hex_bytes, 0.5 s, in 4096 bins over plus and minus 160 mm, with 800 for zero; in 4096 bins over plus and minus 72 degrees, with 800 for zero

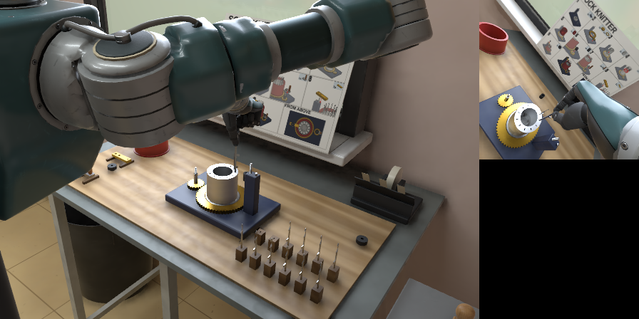R 9 433 893, 6 99 10, 27 -11 96, 0, tips 15 39 124, 17 51 125, 7 45 63, -10 43 56, -22 42 51. Base. Camera 636, 2 48 88, 100 -4 0

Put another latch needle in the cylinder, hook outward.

8037F6853800800800FFF800800800800800800800800800800800800800800800800800800
